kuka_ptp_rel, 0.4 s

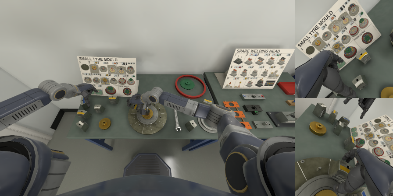R joints 21 50 -90 80 58 -42 -11, 459 85 67, 4 8 -100, 37 93 9, 74, tips 15 2 124, 23 91 125, 7 91 125, -10 41 66, -22 39 59. L joints 82 86 -108 104 68 -38 22, 472 342 172, 0 0 -100, -99 17 0, 63, tips 15 8 124, 15 -97 126, 6 -43 74, -10 -40 66, -21 -39 59. Torso joints 705. Base. Head 0 56. Camera 105 2 704, 56 0 -83, 0 -100 0

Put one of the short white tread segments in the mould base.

R: PTP_REL {A1 0.73, A2 5.14, A3 2.65, A4 6.42, A5 1.64, A6 -6.24, A7 4.46}
R: GRIP(74.0)
L: PTP_REL {A1 -0.01, A2 -0.05, A3 -0.04, A4 -0.03, A5 -0.06, A6 0.03, A7 0.00}
L: GRIP(63.3)
